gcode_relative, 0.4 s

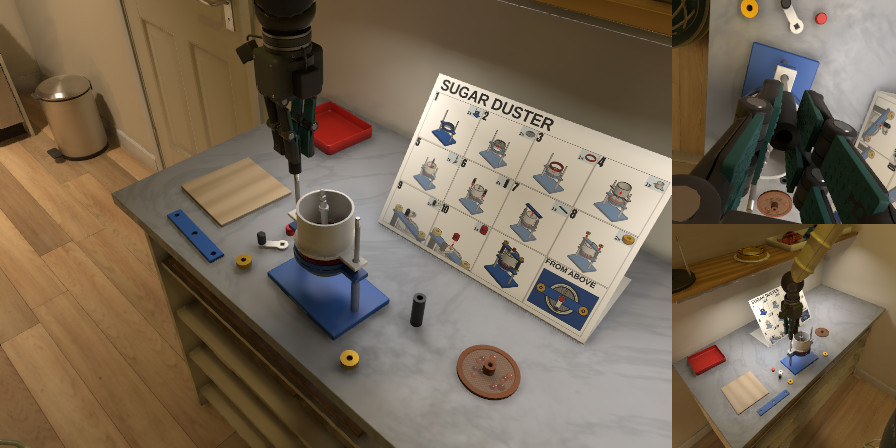R 568 -370 259, 0 0 -100, 86 -51 0, 15. Base. Camera -46 -654 680, 72 25 -65, 33 -94 0

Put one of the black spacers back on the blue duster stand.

G91 G1 X0.8 Y-1.0 Z-24.8 A0.0 B0.0 C0.0 S8.6
